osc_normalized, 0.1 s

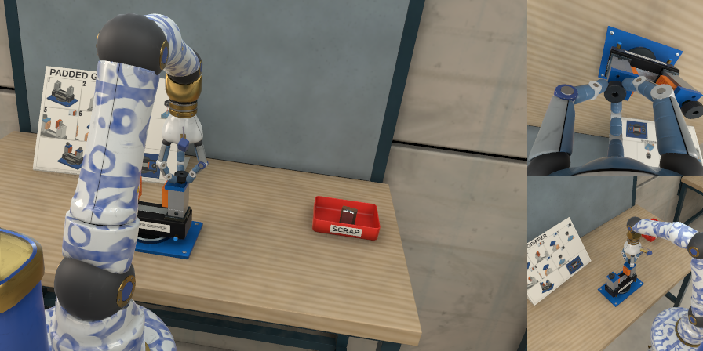R 491 39 175, 1 0 -100, 12 99 0, 25, tips 0 -20 145, 18 10 146, -17 12 146. Camera -469 -332 706, 88 17 -45, 24 -97 10

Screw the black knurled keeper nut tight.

[0.004, -0.002, 0.001, 0.018, 0.002, -0.320, 0.86, 0.000, 0.000, 0.000, 0.000, 0.000, 0.000, 0.000, 0.000, 0.000]
